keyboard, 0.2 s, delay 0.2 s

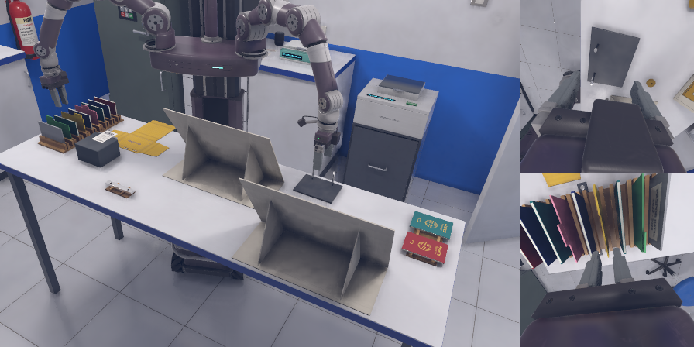R -807 771 1631, 8 100 -5, -46 -1 -89, 24. L 247 788 1264, 0 100 0, -47 0 -88, 94. Base. Camera 915, 2 56 83, 100 -3 0

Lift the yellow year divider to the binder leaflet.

R> f12
